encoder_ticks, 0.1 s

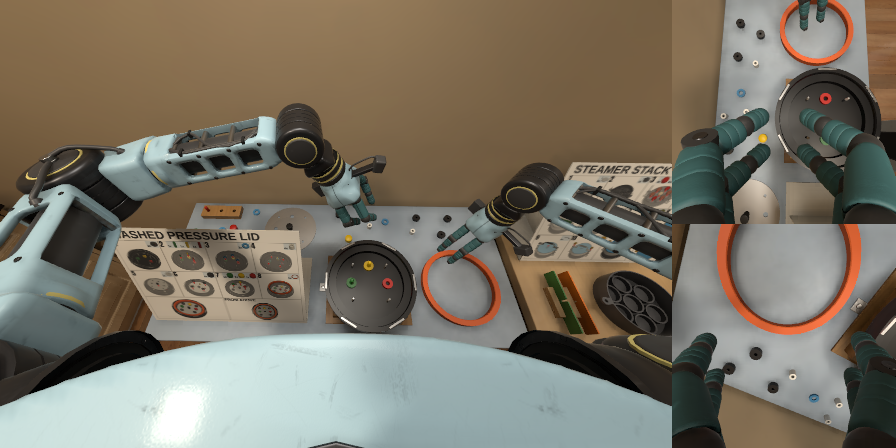R joints 32 82 -51 123 74 -78 -78, 364 -337 154, 0 0 -100, -48 88 0, 112, tips 19 -66 131, 19 66 131, -19 66 131, -19 -66 131. L joints 76 30 -81 114 84 -67 81, 387 -61 271, 0 -50 -87, -100 1 0, 25, tips 19 21 131, 19 -20 131, -19 -21 131, -19 20 131. Torso joints 857. Base. Head 0 60. Camera 120 -2 679, 49 0 -87, 0 -100 0
2414,2985,1468,3451,2889,1158,1155,112,19,-66,131,19,66,131,-19,66,131,-19,-66,131,2917,2385,1132,3341,3006,1283,2974,25,19,21,131,19,-20,131,-19,-21,131,-19,20,131,857,0,0,2048,2048,2734

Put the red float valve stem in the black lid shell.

2414,2986,1468,3451,2889,1158,1155,112,19,-66,131,19,66,131,-19,66,131,-19,-66,131,2984,2315,1125,3246,3083,1150,2848,25,19,21,131,19,-20,131,-19,-21,131,-19,21,131,857,0,0,2048,2048,2734
